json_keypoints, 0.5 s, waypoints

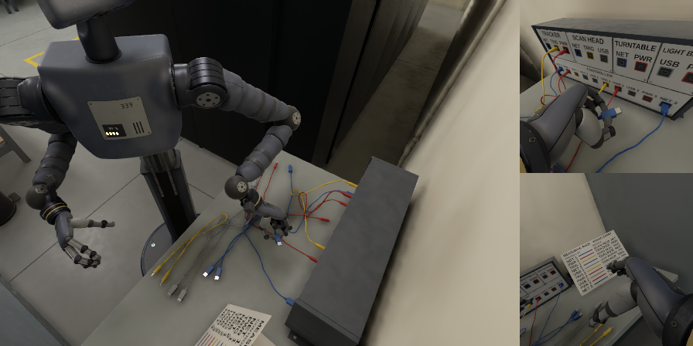R 315 -116 242, 22 86 -46, 97 -14 20, 96, tips 15 -12 123, 21 106 124, 4 106 125, -13 107 122, -28 104 102. L 357 381 136, 54 3 -84, 2 -100 -2, 5, tips 19 -32 107, 18 -59 109, 7 -45 62, -10 -42 56, -22 -41 51. Base. Camera 749 209 979, -62 16 -77, 22 98 3
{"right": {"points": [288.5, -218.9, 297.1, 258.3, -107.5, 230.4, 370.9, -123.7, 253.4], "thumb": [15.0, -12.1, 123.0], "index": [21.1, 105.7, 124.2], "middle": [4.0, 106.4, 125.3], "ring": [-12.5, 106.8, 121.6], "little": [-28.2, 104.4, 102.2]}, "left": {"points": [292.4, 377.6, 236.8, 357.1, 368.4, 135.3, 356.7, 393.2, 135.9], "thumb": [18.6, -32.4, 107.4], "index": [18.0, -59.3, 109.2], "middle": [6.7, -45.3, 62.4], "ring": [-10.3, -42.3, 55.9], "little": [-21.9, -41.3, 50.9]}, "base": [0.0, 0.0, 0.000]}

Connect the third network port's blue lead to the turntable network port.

{"right": {"points": [288.7, -219.0, 296.9, 258.5, -107.6, 230.3, 371.1, -123.8, 253.2], "thumb": [14.9, -12.0, 123.1], "index": [21.1, 105.6, 124.3], "middle": [3.9, 106.3, 125.3], "ring": [-12.6, 106.7, 121.6], "little": [-28.2, 104.3, 102.2]}, "left": {"points": [318.2, 397.3, 265.5, 378.0, 424.6, 164.5, 367.3, 441.5, 164.8], "thumb": [21.2, -58.4, 90.1], "index": [24.4, -34.4, 90.2], "middle": [6.7, -45.3, 62.3], "ring": [-10.1, -42.1, 56.2], "little": [-21.2, -40.5, 51.5]}}
